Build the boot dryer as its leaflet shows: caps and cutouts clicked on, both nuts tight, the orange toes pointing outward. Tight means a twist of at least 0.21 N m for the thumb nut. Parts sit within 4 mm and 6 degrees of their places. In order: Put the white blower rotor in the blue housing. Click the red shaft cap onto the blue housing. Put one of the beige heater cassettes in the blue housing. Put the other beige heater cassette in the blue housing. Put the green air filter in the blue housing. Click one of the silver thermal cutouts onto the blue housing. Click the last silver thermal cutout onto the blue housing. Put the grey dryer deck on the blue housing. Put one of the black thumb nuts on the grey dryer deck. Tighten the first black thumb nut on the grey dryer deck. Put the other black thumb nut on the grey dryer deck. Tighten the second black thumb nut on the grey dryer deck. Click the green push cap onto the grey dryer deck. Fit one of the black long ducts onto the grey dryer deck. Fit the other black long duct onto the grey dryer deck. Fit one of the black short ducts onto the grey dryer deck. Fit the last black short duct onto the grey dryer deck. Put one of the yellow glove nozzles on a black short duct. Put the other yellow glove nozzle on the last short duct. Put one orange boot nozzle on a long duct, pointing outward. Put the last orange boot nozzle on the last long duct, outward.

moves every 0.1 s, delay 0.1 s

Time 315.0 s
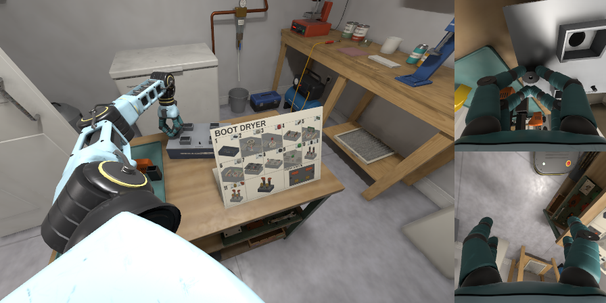C549 R604570244497600500425498567112t519434631i519566631m481566631r481434631e594506167 L438625387498597474599499488012t519515629i519486629m481496628r481505628e425567326 E542548

Lt500482492i501528483m500527481r500473482
Lt500494498i500510496m500510495r500490495
Lt500501500i500499500m500499500r500501500
Lt500503500i500497500m500497500r500503500
Lt500504500i500496500m500495500r500505500
Lt499512501i500489501m500482501r500516501
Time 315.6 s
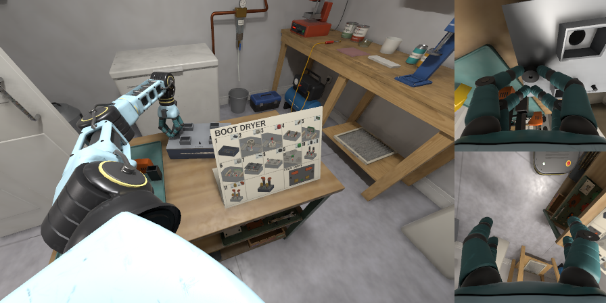C549 R604570244497600500425498567112t519434631i519566631m481566631r481434631e594506168 L438625387498597474599499488019t519518629i519483629m481493629r481508629e425567326 E542548

Lt499514502i500487502m500482502r500517502
Li500490502m500484502
Lt500501501i500497501r500508501
Lt500496500
